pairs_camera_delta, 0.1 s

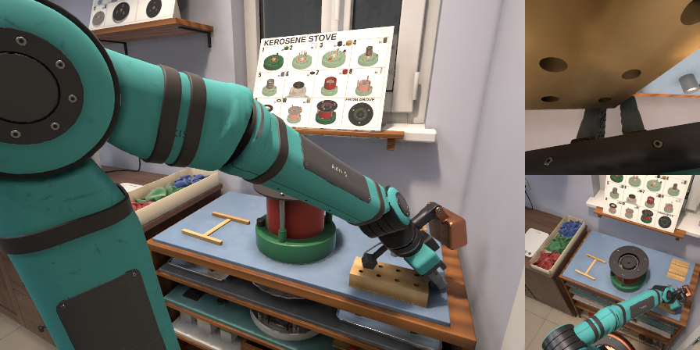R 373 224 637, 66 68 31, -14 -30 94, 17. Camera 449, -3 -95 -31

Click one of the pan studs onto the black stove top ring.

position x=-1 y=-10 z=-3 grip=-9
